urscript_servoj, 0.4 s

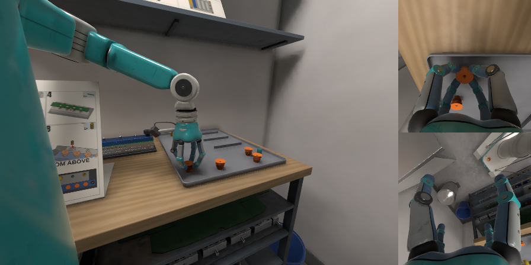R joints 85 54 -69 104 -83 92 158, 448 -180 1043, 0 0 -100, 0 100 0, 126, tips 0 -73 123, 72 0 123, 0 72 123, -72 0 123. L joints 66 89 -82 118 87 -67 -18, 374 405 914, 1 1 -100, -47 88 0, 27, tips 0 20 123, 20 0 123, 0 -20 123, -20 0 123. Torso joints 474. Base. Head 50 15. Camera 137 72 1117, 62 74 -26, 77 -64 0
servoj([1.4907, 0.9338, -1.2070, 1.8067, -1.4560, 1.6103, 2.7552]) # right
rq_move(0) # right
set_thumb([0.000, -0.073, 0.123]) # right
set_index([0.072, 0.000, 0.123]) # right
set_middle([0.000, 0.072, 0.123]) # right
set_ring([-0.072, 0.000, 0.123]) # right
servoj([1.1503, 1.5473, -1.4375, 2.0594, 1.5209, -1.1685, -0.3085]) # left
rq_move(201) # left
set_thumb([0.000, 0.020, 0.123]) # left
set_index([0.020, 0.000, 0.123]) # left
set_middle([0.000, -0.020, 0.123]) # left
set_ring([-0.020, 0.000, 0.123]) # left
set_torso([0.474])
set_base([0.000, 0.000, 0.0000])
set_head([0.8715, 0.2620])

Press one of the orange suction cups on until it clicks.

servoj([1.1738, 1.5708, -1.4180, 2.0745, 1.5534, -1.2000, -0.3175]) # left
rq_move(232) # left
set_thumb([0.000, 0.015, 0.120]) # left
set_index([0.012, 0.000, 0.119]) # left
set_middle([0.000, -0.013, 0.120]) # left
set_ring([-0.013, 0.000, 0.119]) # left
